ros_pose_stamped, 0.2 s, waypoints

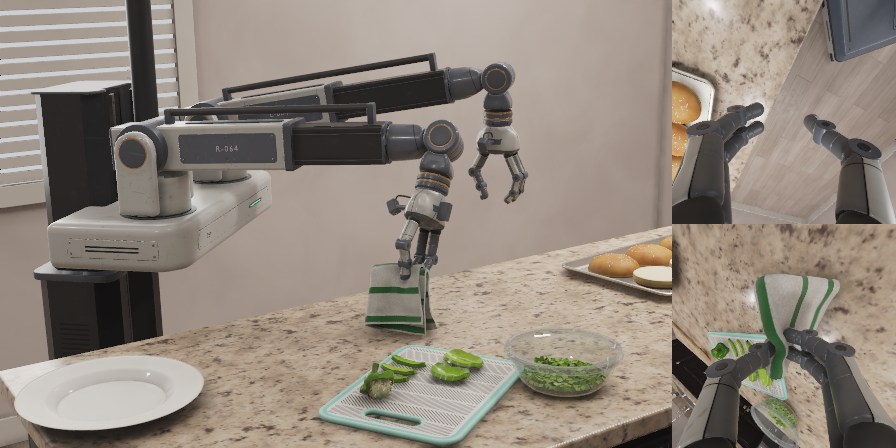R 577 -310 1015, -18 -46 -87, 34 80 -49, 3, tips 0 -13 145, 12 7 145, -12 7 146. L 689 132 1064, 0 0 -100, -93 38 0, 44, tips 0 31 145, 12 -30 146, -12 -30 147. Camera 858 -1912 1503, -24 94 -24, 97 24 -3
right_pose: {position: {x: 0.5773, y: -0.3096, z: 1.0146}, orientation: {x: -0.191, y: -0.948, z: 0.252, w: 0.045}}
right_gripper: {position: 0.0031}
right_thumb: {thumb_x: 0.0000, thumb_y: -0.0132, thumb_z: 0.1449}
right_index: {index_x: 0.0115, index_y: 0.0071, index_z: 0.1451}
right_middle: {middle_x: -0.0115, middle_y: 0.0070, middle_z: 0.1455}
left_pose: {position: {x: 0.6892, y: 0.1322, z: 1.0635}, orientation: {x: -0.557, y: 0.830, z: 0.000, w: 0.001}}
left_gripper: {position: 0.0436}
left_thumb: {thumb_x: 0.0000, thumb_y: 0.0307, thumb_z: 0.1451}
left_index: {index_x: 0.0115, index_y: -0.0297, index_z: 0.1463}
left_middle: {middle_x: -0.0115, middle_y: -0.0302, middle_z: 0.1465}

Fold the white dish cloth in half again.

right_pose: {position: {x: 0.5744, y: -0.3163, z: 1.0344}, orientation: {x: -0.175, y: -0.920, z: 0.345, w: 0.068}}
right_gripper: {position: 0.0000}
right_thumb: {thumb_x: 0.0000, thumb_y: 0.0102, thumb_z: 0.1325}
right_index: {index_x: 0.0115, index_y: -0.0098, index_z: 0.1367}
right_middle: {middle_x: -0.0115, middle_y: -0.0107, middle_z: 0.1370}
left_pose: {position: {x: 0.6891, y: 0.1323, z: 1.0633}, orientation: {x: -0.557, y: 0.830, z: 0.000, w: 0.000}}
left_gripper: {position: 0.0438}
left_thumb: {thumb_x: 0.0000, thumb_y: 0.0310, thumb_z: 0.1452}
left_index: {index_x: 0.0115, index_y: -0.0298, index_z: 0.1462}
left_middle: {middle_x: -0.0115, middle_y: -0.0304, middle_z: 0.1465}
